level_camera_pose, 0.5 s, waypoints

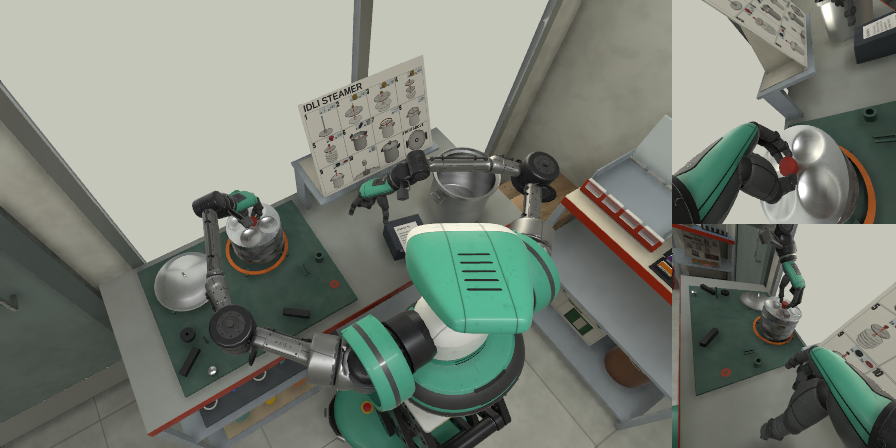R 92 1038 692, -7 97 -25, -96 0 28, 60, tips 16 -4 125, 15 98 126, 6 43 74, -10 40 66, -22 39 60. L -254 1076 703, -1 100 0, -52 0 -86, 21, tips 16 -28 124, 24 -65 125, 6 -64 125, -10 -42 56, -22 -42 51. Base. Camera 1252, 0 84 54, 100 0 0
R523760423493597475404500528060t500500500i500500500m500500500r500500500l500500500 L436769426499600500448500414021t500500500i500500500m500500500r500500500l500500500 B500500500

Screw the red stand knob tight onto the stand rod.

L436769426500600500409501458006t501474491i497515495m500512495
